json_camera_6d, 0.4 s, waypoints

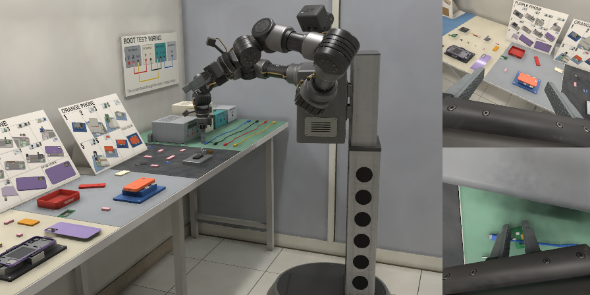R -88 -36 2546, 3 97 24, 0 -24 97, 22. L -95 -186 1618, -83 52 20, 14 -15 98, 110. Base. Camera 1396, -3 -97 -24
{"right": {"position": [-0.088, -0.036, 2.546], "rotation": [-1.000, 0.027, 0.007, 0.000, -0.245, 0.970], "gripper": 0.022}, "left": {"position": [-0.095, -0.186, 1.618], "rotation": [-0.538, -0.841, -0.053, 0.139, -0.151, 0.979], "gripper": 0.110}, "base": [0.000, 0.000, 0.000]}

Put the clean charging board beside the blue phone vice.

{"right": {"position": [-0.110, -0.041, 2.567], "rotation": [-0.931, -0.061, 0.359, 0.363, -0.236, 0.901], "gripper": 0.012}, "left": {"position": [-0.095, -0.186, 1.618], "rotation": [-0.538, -0.841, -0.053, 0.139, -0.151, 0.979], "gripper": 0.110}, "base": [0.000, 0.000, 0.000]}
